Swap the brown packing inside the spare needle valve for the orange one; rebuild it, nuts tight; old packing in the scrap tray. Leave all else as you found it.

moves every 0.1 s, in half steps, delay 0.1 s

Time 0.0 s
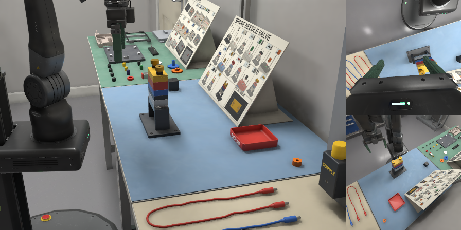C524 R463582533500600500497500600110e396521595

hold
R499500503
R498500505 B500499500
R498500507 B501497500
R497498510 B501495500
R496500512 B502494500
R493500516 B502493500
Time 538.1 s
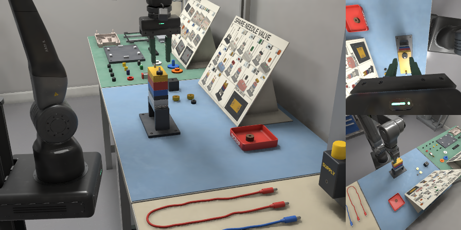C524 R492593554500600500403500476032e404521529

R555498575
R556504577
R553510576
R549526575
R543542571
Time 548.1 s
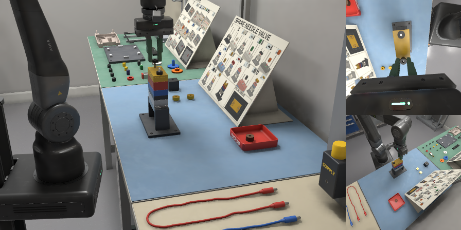C524 R486598569500600500403500476018e405521528

R500504500
R500506500
R500506500
R500504500
R500504500
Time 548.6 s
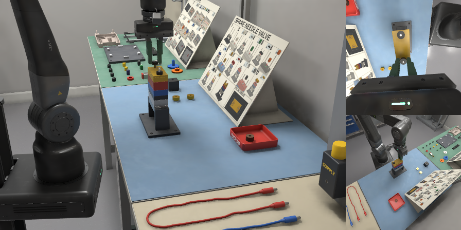C524 R486600569500600500403500476018e405521528

R499506498
R499506498
R500500500
hold
hold
hold
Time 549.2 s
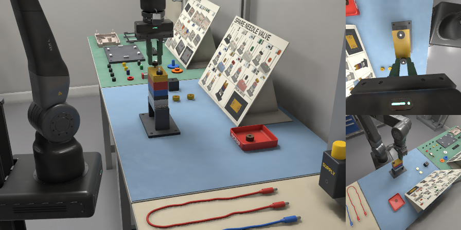C524 R485600569500600500403500476018e405521528

hold
hold
R499500498
hold
hold
R502500499
hold
R499502498
R499502498
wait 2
R500502500
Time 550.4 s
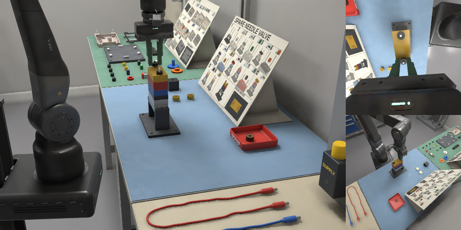C524 R486601569500600500403500476018e405521528

hold
hold
R499502498
hold
hold
R500500500
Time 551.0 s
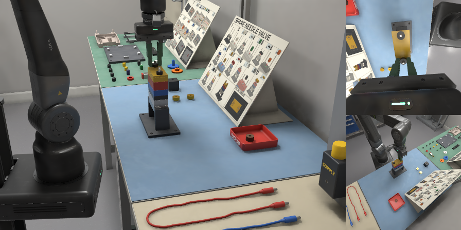C524 R486601569500600500403500476018e405521528

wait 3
R499502498
R499504498
R500506500
R502506499
R502506499
R500500500
hold
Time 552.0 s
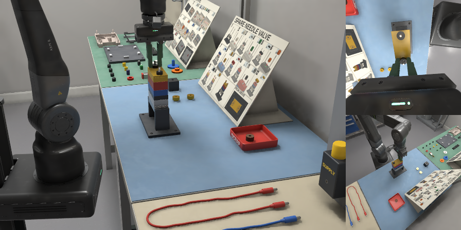C524 R485602569500600500403500476018e406521528

hold
hold
hold
hold
R500500500500500500521
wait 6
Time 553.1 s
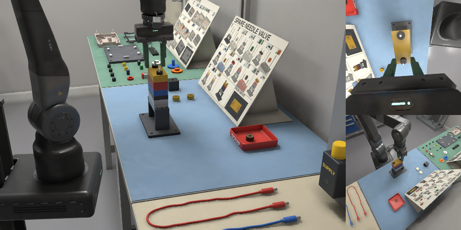C524 R486602569500600500403500476039e406521528

hold
R501490497
R500478500
R498462501
R501452504
R513458527
R526474556
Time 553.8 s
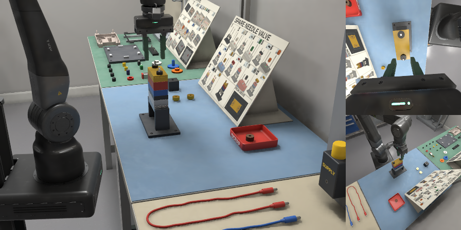C524 R486595569500600500403500476039e405521527

R534488577
R537500584
R536514585
R532528582
R526546571
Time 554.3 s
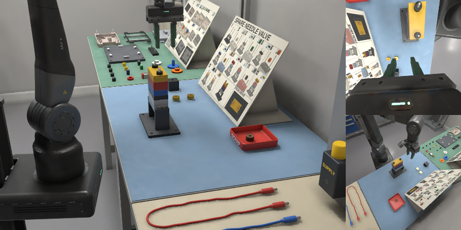C524 R494592589500600499403500476039e418521539

R520564561
R515578548
R511586539
R509586535
R509584533
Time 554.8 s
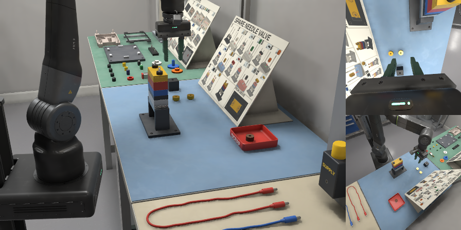C524 R500610605500600499403499476039e430524552

R508586527
R503588518
R502584510
R501580504
R499568498
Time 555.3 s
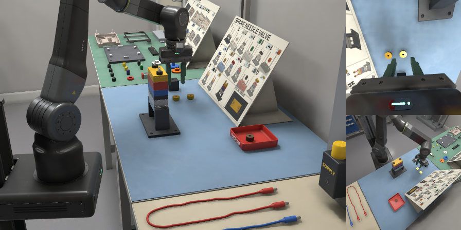C524 R502634612500600499403499476039e439528564

R499550496
R499532496
R499518498
R499508498
hold
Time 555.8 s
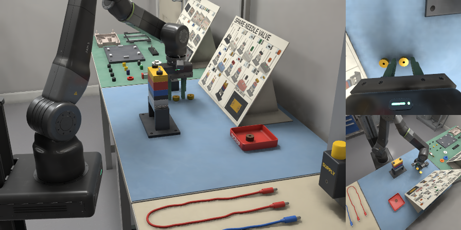C524 R502647612500600500403500476039e443531569

hold
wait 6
R497498497
hold
hold
R499498498
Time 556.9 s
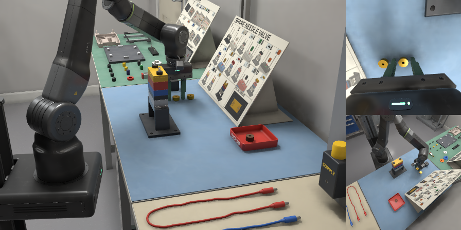C524 R502647611500600500403500476039e443531569

hold
R499498498500500500496
hold
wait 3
R499498498502500499496
hold
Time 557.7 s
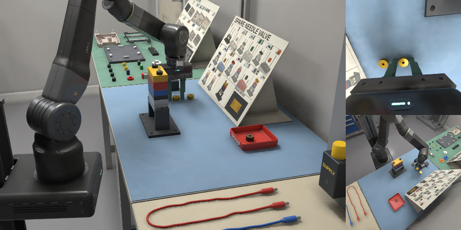C524 R502647612500600500403500476031e443531569

R499498496500500500496
hold
R499500498500500500496
hold
R499500498500500500496
hold
R499500498500500500505
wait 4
R499490498
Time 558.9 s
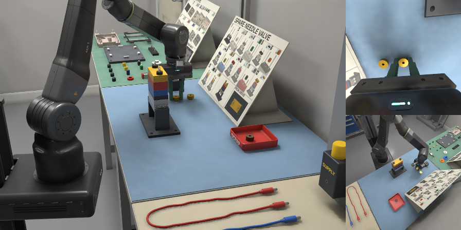C524 R502647611500600500403500476026e443531569

R497480499
R497464499
R499452498
R499436498
R498422494
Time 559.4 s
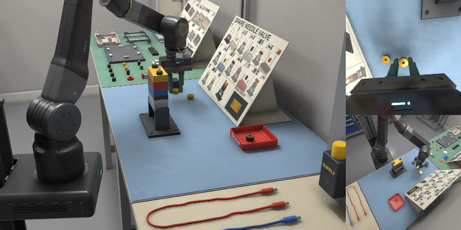C524 R502639611500600500403500476026e440529566

R497414486
R498410477
R499414464
R500420451
R500426440
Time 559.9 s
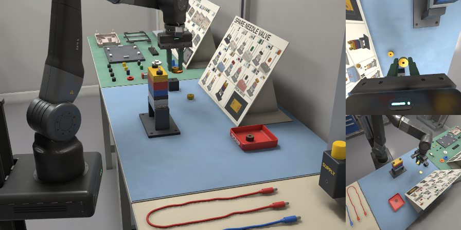C524 R501616606500600500403500476026e433525555

R500430434
R500432434
R497432437
R493438434
R489448427
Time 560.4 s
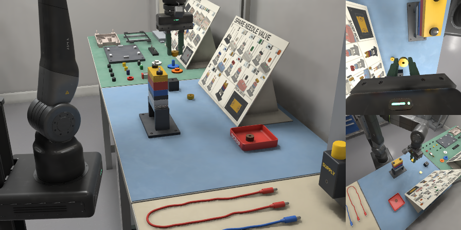C524 R501597589500600500403500476026e424522543

R482462421
R476474417
R473486416
R472494418
R472498423
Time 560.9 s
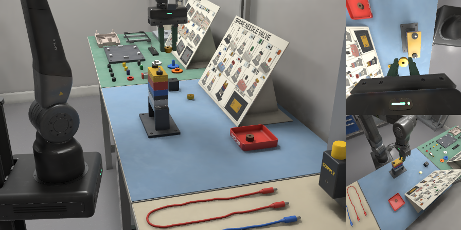C524 R495590567500600501403500476026e411521533

R474500429
R480510448
R488522468
R496524484
R500518494
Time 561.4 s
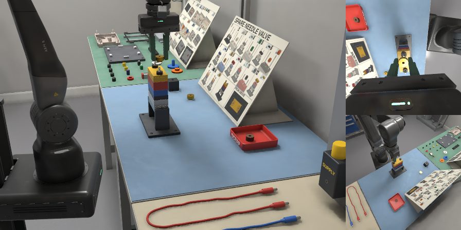C524 R490593553500600500403500476026e402521528

R499508498
hold
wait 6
R500500500
R501500502
hold
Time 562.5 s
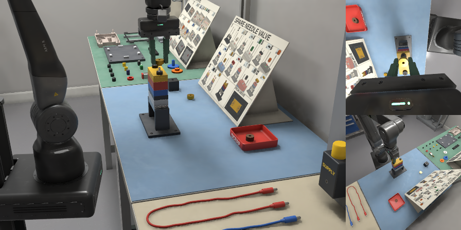C524 R490594553500600500403500476026e402521528

hold
hold
R499502498
hold
R497502499
R497502499
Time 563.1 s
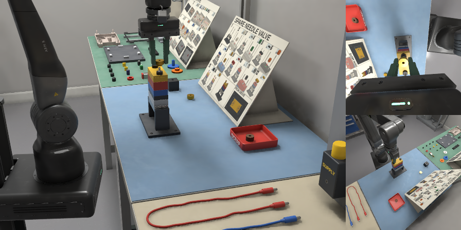C524 R490595553500600500403500476026e402521528

R499504498
R500504500
R500506500
R500506500
R500506500
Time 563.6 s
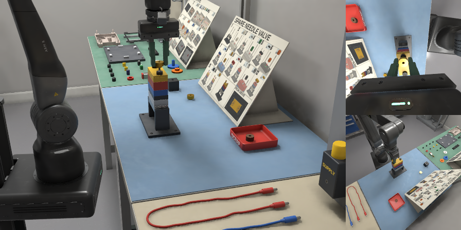C524 R490596553500600500403500476026e402521528

R500500500
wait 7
R499500498
hold
hold
hold
R501502497
hold
hold
R500500500
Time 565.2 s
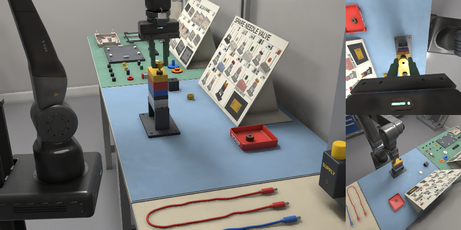C524 R490596552500600500403500476026e402521528

hold
R500502500
hold
hold
R500500500
R500502500
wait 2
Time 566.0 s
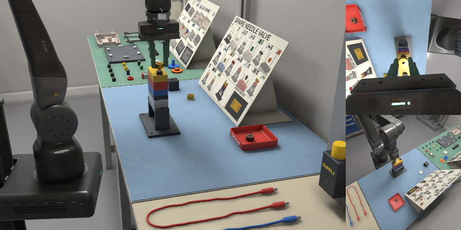C524 R490597552500600500403500476026e402521528

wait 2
R499502498
R499504498
R500504500
R500504500
R500504500
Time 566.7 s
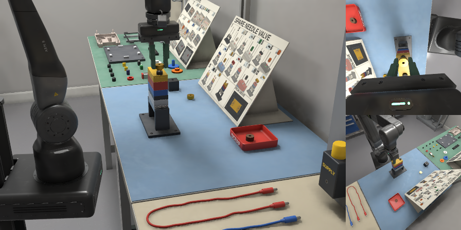C524 R490598552500600500403500476026e402521529

R500504500
R500500500
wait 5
R500500500500500500515
R500500500500500500508
hold
hold
hold
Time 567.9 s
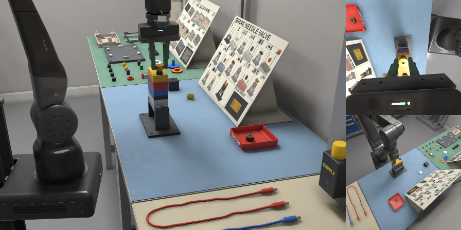C524 R490598552500600500403500476030e402521529

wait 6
R500502500
hold
R499504503
hold
R500502500
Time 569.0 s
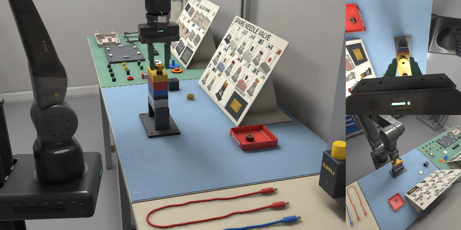C524 R490599552500600500403500476034e402521529

hold
hold
hold
hold
R500500500500500500497
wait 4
R500498500500500500497
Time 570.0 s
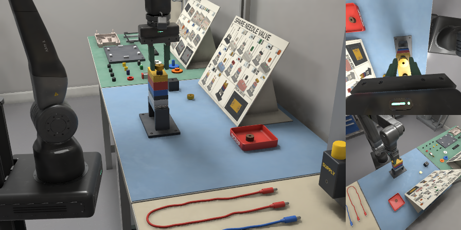C524 R490599552500600500403500476031e402521529

hold
R500500500500500500497
hold
R500500500500500500497
hold
hold
hold
R500500500500500500497
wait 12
R500500500502506499500
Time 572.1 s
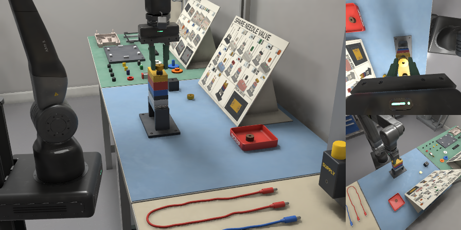C524 R489599552500600500403500476026e402521529

R500500500502518499500
R500500500500528500500
R500500500500530500500
R500500500500530500500
R500500500500530500500
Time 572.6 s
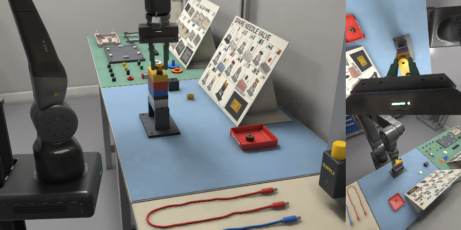C524 R489599552500600500400500496026e402521529

R500500500500532500500
R500500500500532500500
R500500500500530500500
R500500500500530500500
R500500500500530500500
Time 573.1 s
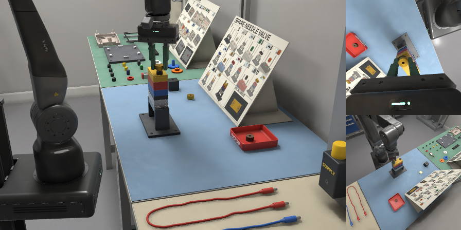C524 R489599552500600500403500525026e402521528

R500500500500530500500
R500500500500532500500
R500500500500532500500
R500500500500530500500
R500500500500530500500
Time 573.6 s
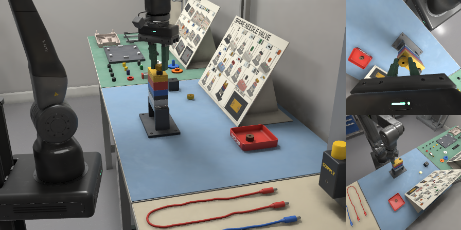C524 R489599552500600500415500552026e402521528

R500500500500530500500
R500500500500530500500
R500500500500526500500
hold
hold
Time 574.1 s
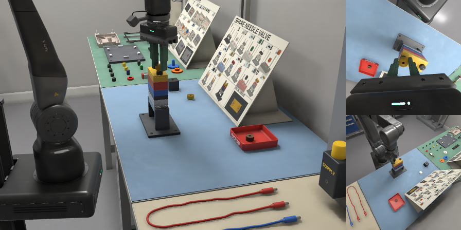C524 R489599552500600500431500572026e402521528

hold
R500500500500514500500
R500500500500544500500
R500500500500566500500
R500500500500574500500
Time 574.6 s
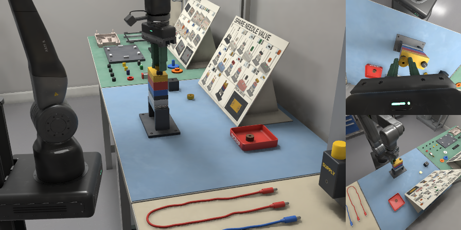C524 R489599552500600500448500585026e402521528

R500500500500576500500
R500500500500576500500
R500500500500574500500
R500500500500574500500
R500500500502576499500
